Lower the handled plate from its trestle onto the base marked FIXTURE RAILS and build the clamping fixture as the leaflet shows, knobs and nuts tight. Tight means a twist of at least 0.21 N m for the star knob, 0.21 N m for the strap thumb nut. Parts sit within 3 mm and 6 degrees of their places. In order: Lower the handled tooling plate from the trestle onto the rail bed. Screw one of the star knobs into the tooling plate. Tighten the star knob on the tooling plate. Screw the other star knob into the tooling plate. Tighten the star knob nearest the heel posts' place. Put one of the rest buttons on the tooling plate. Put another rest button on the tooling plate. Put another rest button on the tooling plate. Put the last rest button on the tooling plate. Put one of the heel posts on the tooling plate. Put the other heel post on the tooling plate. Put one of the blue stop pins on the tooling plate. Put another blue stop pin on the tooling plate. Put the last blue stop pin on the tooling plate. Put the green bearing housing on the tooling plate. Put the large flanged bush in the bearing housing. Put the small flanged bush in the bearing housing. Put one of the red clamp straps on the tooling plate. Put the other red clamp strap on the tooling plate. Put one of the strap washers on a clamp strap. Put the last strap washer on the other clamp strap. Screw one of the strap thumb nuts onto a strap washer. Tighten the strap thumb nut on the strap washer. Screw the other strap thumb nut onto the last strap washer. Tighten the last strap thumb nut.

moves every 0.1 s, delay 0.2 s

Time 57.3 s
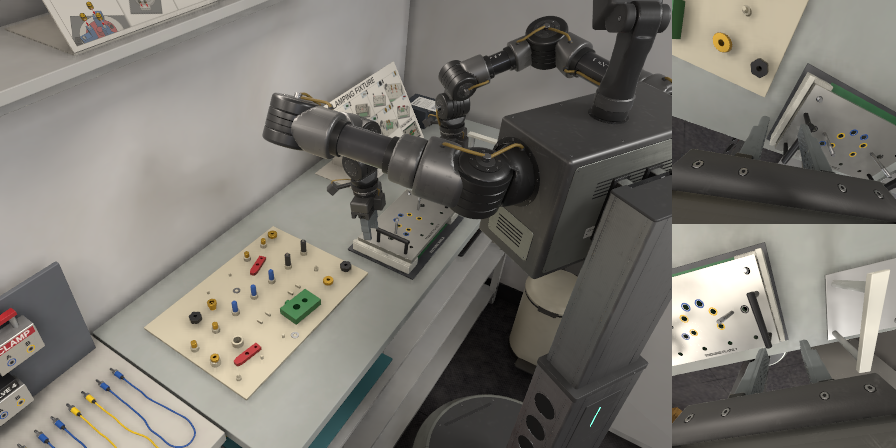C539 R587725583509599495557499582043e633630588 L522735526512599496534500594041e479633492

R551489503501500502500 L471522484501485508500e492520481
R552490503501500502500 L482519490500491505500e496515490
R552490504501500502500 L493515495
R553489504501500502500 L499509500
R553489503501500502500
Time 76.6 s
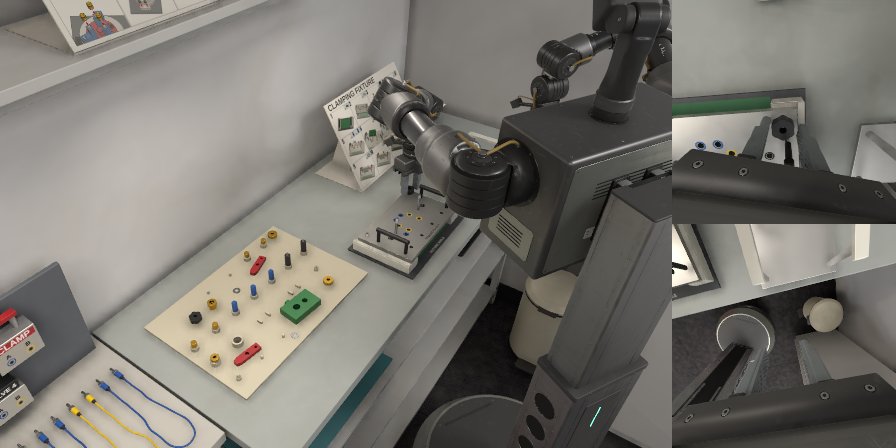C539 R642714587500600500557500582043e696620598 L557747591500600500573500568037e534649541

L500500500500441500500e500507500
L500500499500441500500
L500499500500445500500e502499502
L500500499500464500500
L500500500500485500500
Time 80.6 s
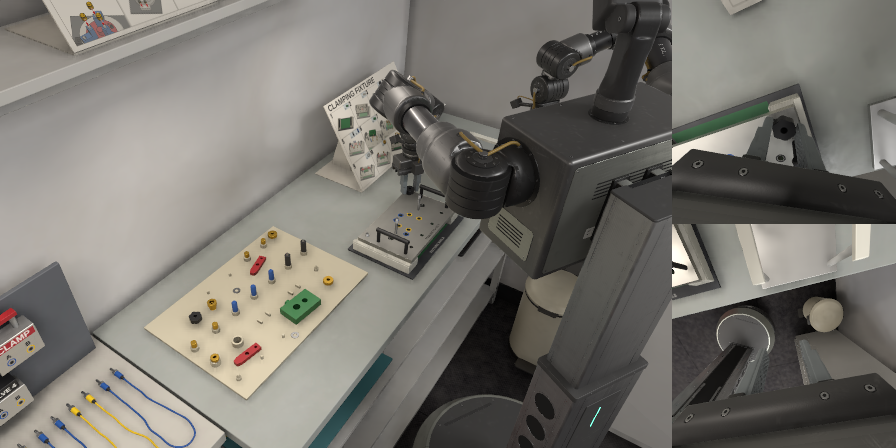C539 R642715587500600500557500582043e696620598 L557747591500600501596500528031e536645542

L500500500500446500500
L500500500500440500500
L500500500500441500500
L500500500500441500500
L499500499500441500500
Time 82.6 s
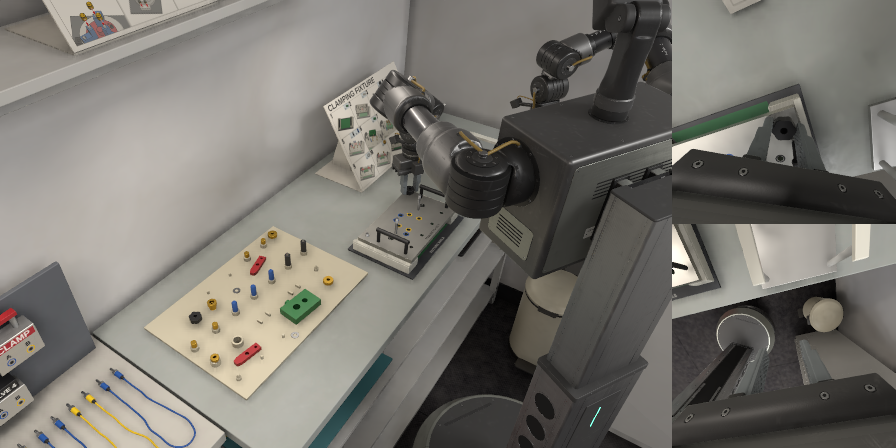C539 R642715587500600500557500582043e696620598 L557747591500600500596500529030e536645542

L499500499500446500500
L498501500500441500500
L499501499500440500500
L500500500500441500500
L501500500500442500500
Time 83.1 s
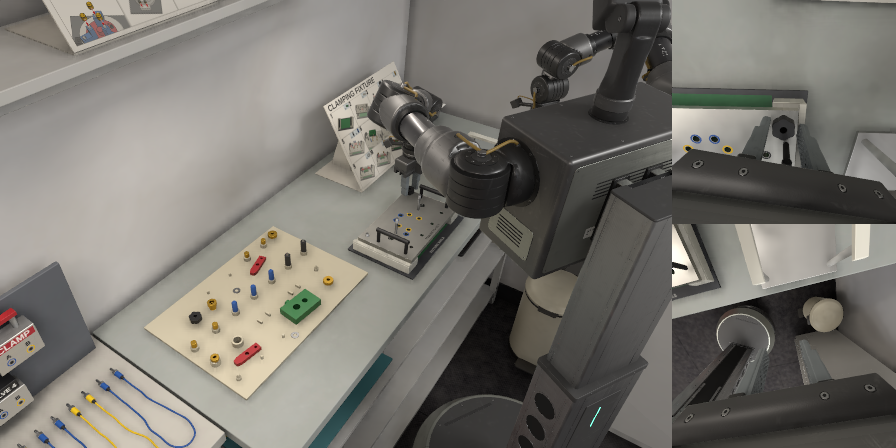C539 R642714587500600500557500582043e696620598 L557747591500600500565500576037e534650541

L500500500500441500500e500506499
L500500499500442500500e500499500
L500500500500449500486
L501500499500486500500e501496501
L500500500500528500500
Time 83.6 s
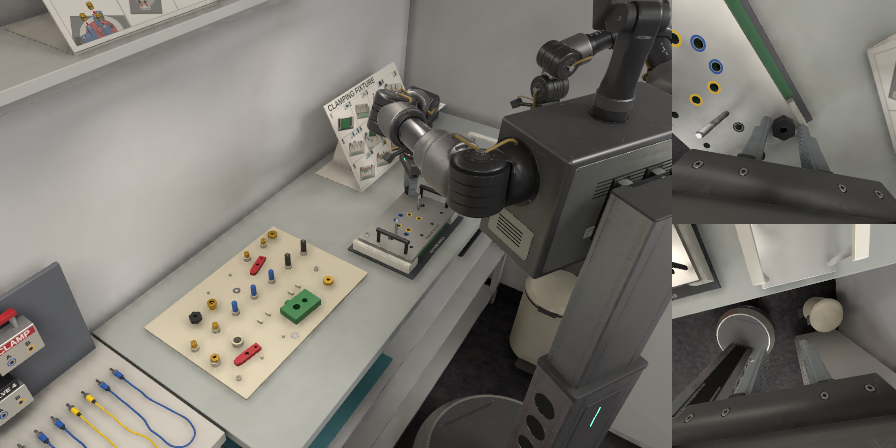C539 R642714587500600500557500582043e696620598 L557747591500600500471500596037e533654540

L500500500500553500500
L500500500500559500500
L500500500500560500491
L500500500500560501500
L500500500500559501500
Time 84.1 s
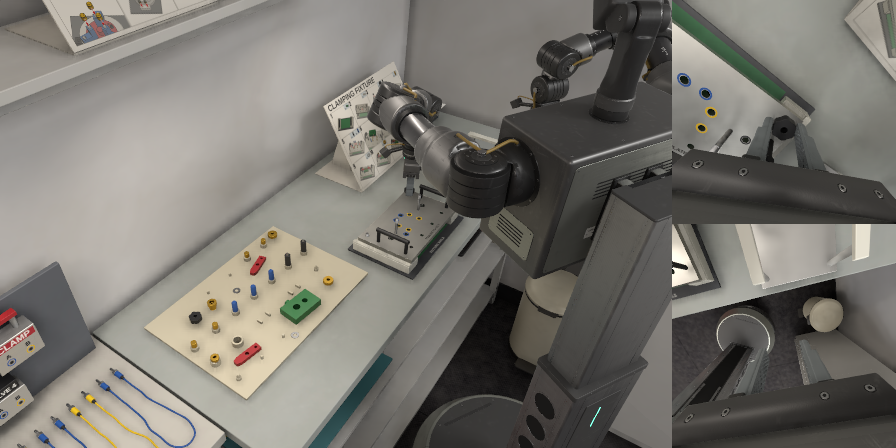C539 R642714587500600500557500582043e696620598 L557747591500600500527500596031e534651541

L500500500500559501500
L500500500500559500500e503492502
L500500500500555500500e502495501
L500500500500536500500
L500500500500515501500
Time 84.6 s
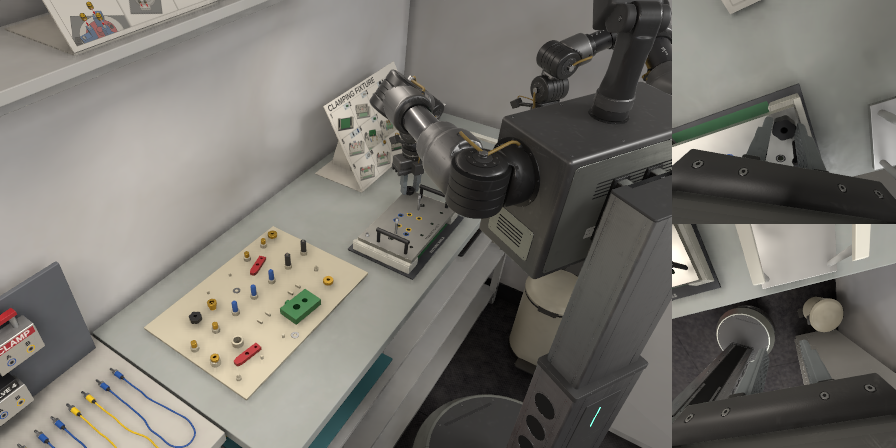C539 R642714587500600500557500582043e696620598 L557747591500600500596500528031e536645542

hold
hold
L501500500500478500514
L501500500500455500506
L500500500500442500500
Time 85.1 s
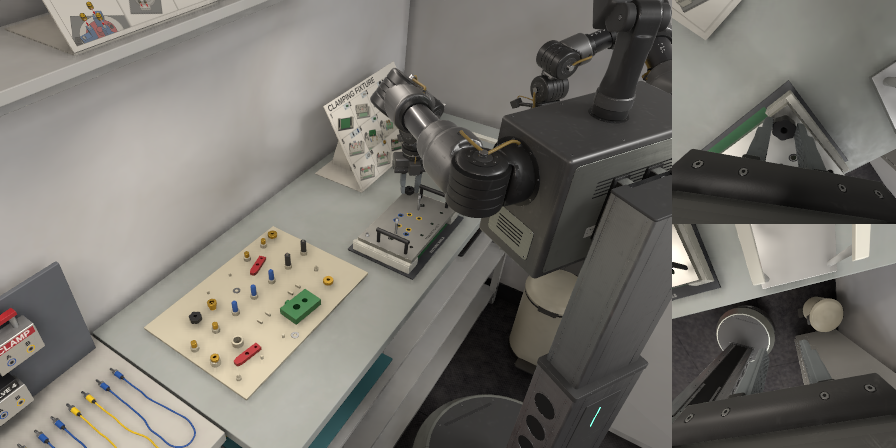C539 R642715587500600500557500582043e696620598 L557747591500600500600500508031e537644542

L499500500500441500500
L499500500500441500500
L500500500500441500500
L500500499500441500500
L500500500500441500500e499508499
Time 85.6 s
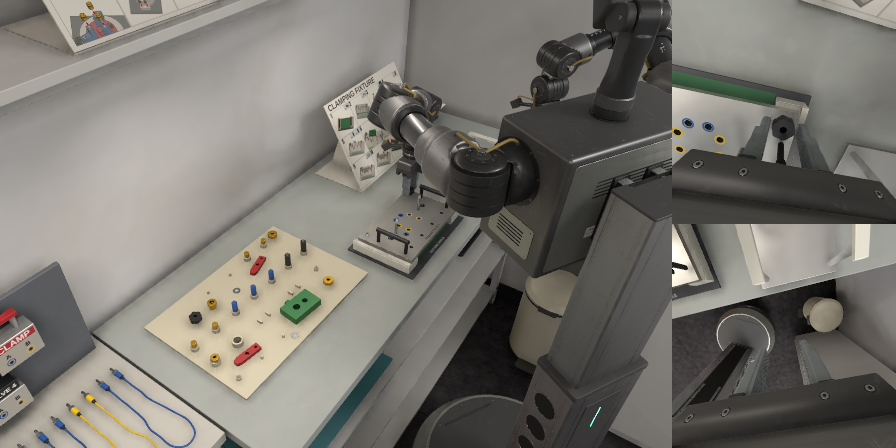C539 R642714587500600500557500582043e696620598 L557747591500600500549500587037e534651541

L500500500500441500500e501503501
L500500500500449500486e502499502
L500499500500486500500
L500500499500528500500
L500500500500553500500
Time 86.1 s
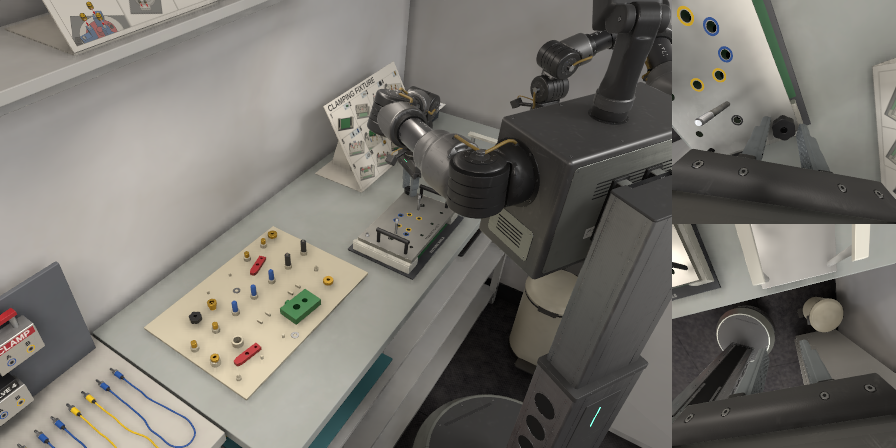C539 R642714587500600500557500582043e696620598 L557747591500600500460499592032e534654541

L500500500500559500500
L500500500500559500500e505483504
L500500500500559500500
L500500500500559501500
L500500500500559501500e504492501
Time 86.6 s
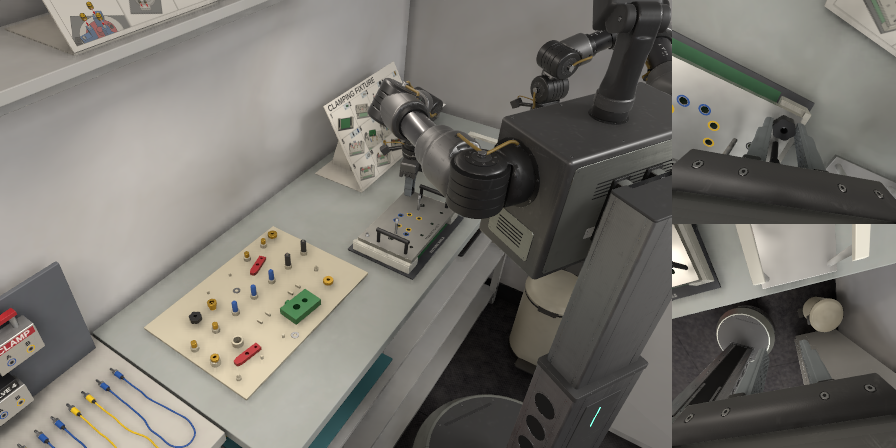C539 R642714587500600500557500582043e696620598 L557747591500600500545500589030e535649541

L500500500500559501500e502498501
L500500500500552500514
L500499500500515500507e498505501
L500499500500472501500
L500500500500446500500
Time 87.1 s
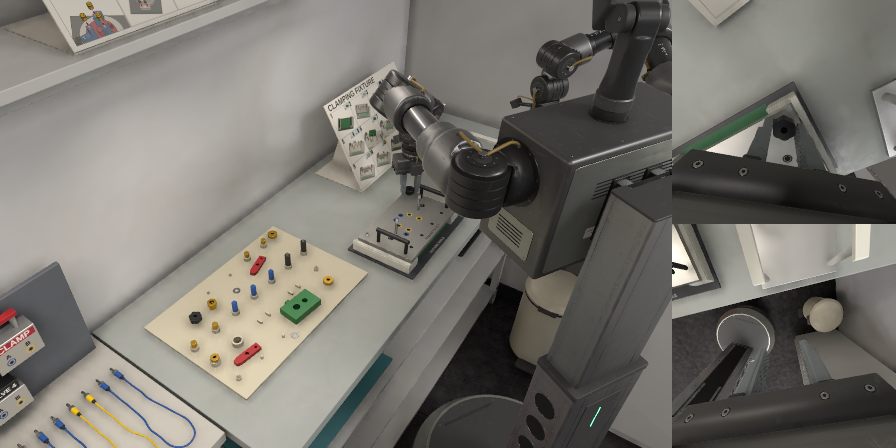C539 R642714587500600500557500582043e696620598 L557747591500600500599500516035e536645542

L500501500500441500500
L500501499500441500500
L500500500500441500500
L500500500500441500500
L500500500500442500500e500505499
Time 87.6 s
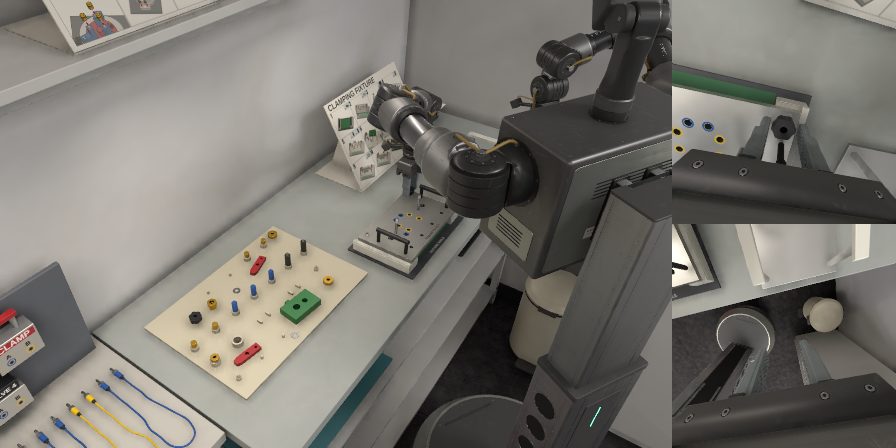C539 R642714587500600500557500582043e696620598 L557747591500600500549500587037e534652541

L500500500500441500500e500499499
L500499500500449500486
L500499499500486500500e500496501
L500500500500528500500
L500500500500554500500
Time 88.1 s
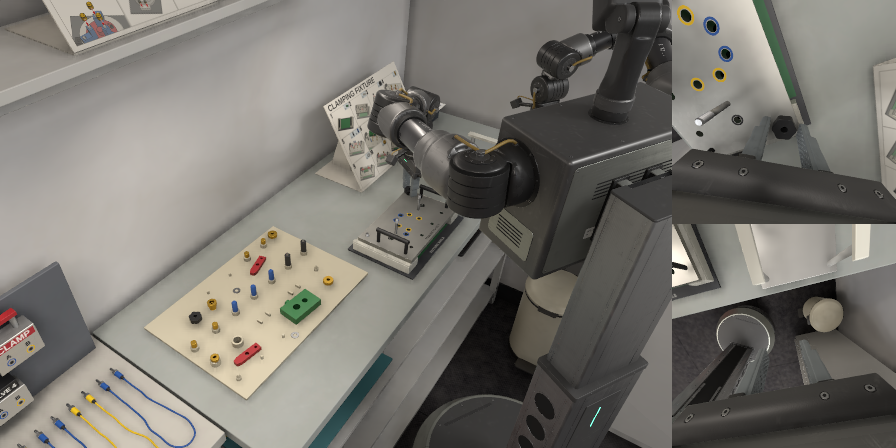C539 R642715587500600500557500582043e696620598 L557747591500600500459500591037e534655541

L500500500500559500500
L500500500500560500500
L500500500500559500492
L500500500500559500500
L500500500500558501500
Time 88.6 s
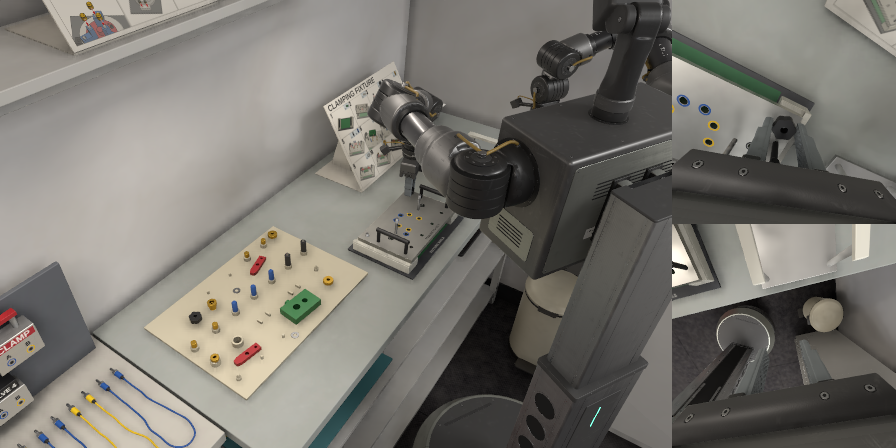C539 R642714587500600500557500582043e696620598 L557747591500600500546500589031e535649541

L500500500500559501500e505492503
L500500500500551501515e501499499
L500500500500514500506
L500500500500472500500
L500500500500447500500
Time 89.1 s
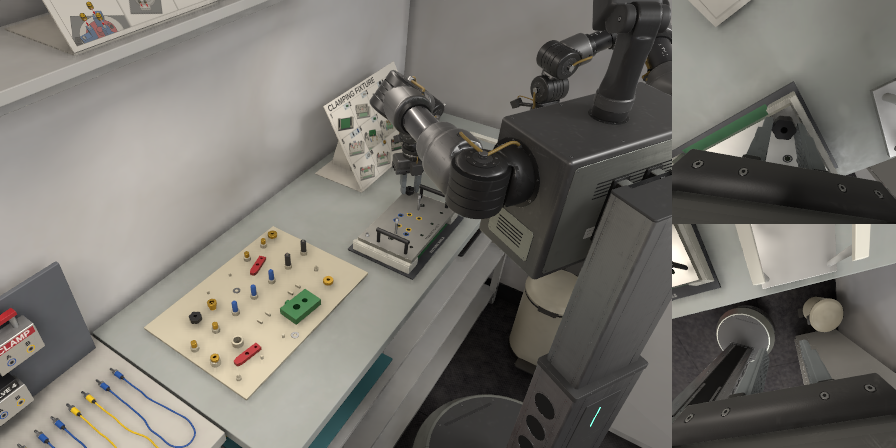C539 R642714587500600500557500582043e696620598 L557747591500600500599500517031e536645542

L500500500500441500500
L500500500500441500500
L500500500500441500500
L500500500500441500500
L500500499500441500500e499506499
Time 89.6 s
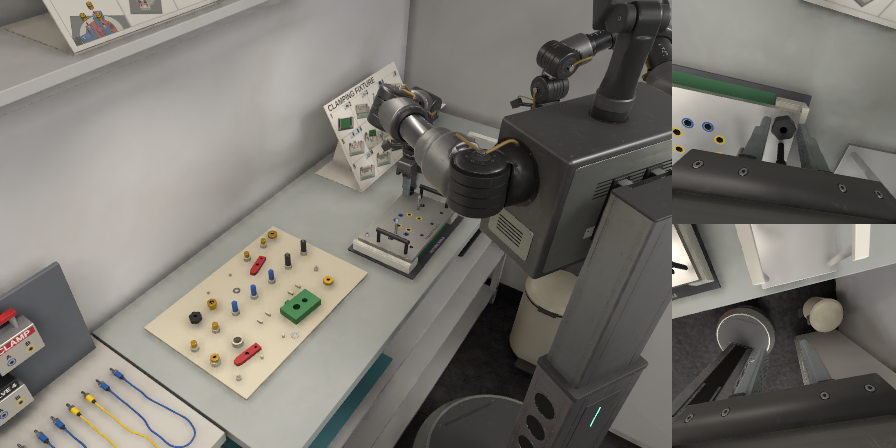C539 R642714587500600500557500582043e696620598 L557747591500600500549500587037e534652541

L500500499500441500500e500500500
L500500500500449500486
L500500500500486500500
L500500500500528500500e502491503
L500500500500554500500
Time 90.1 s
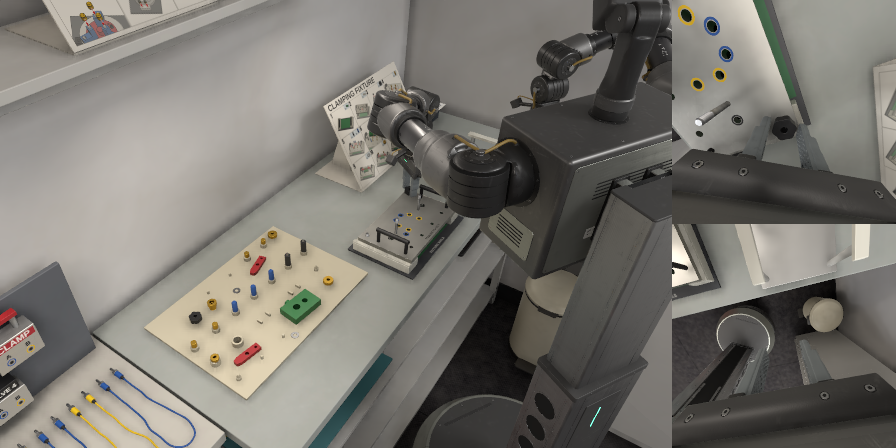C539 R642714587500600500557500582043e696620598 L557747591499600500459500591037e534655540

L500500500500560500500
L500500500500559500500
L500500500500558500500
L500500500500559501500
L500500500500559501500
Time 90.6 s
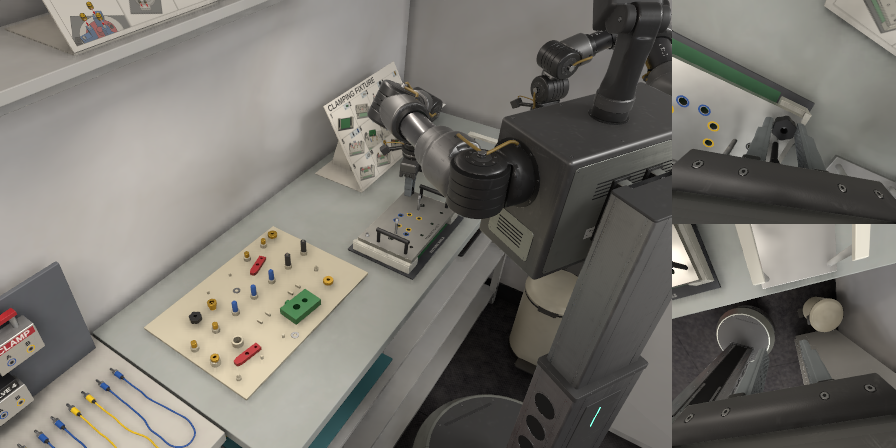C539 R642714587500600500557500582043e696620598 L557747591500600500545500589031e534650541

L500500500500560501500e504493502
L500499500499552500515
L500499500500514500506
L500499500500472500500
L500500500500447500500
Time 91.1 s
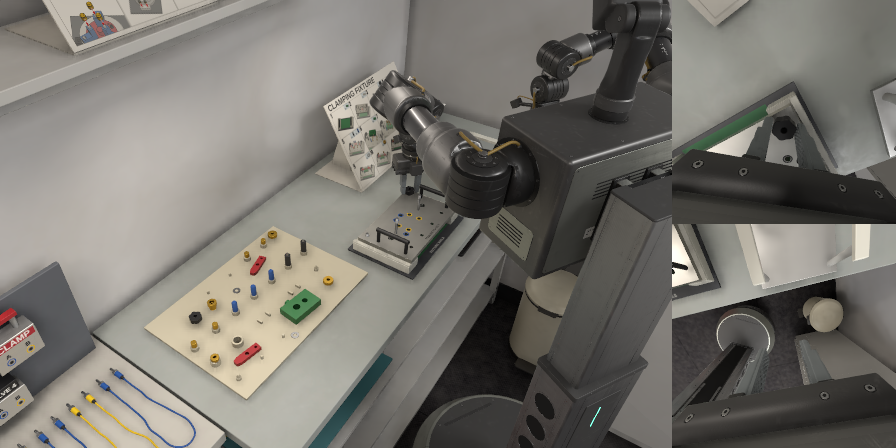C539 R642714587500600500557500582043e696620598 L557747591500600500599500516039e536645542

L500500500500441500500
L500500500500441501500
L500500500500441500500
L500501499500441500500
L499500499500440500500e497509497
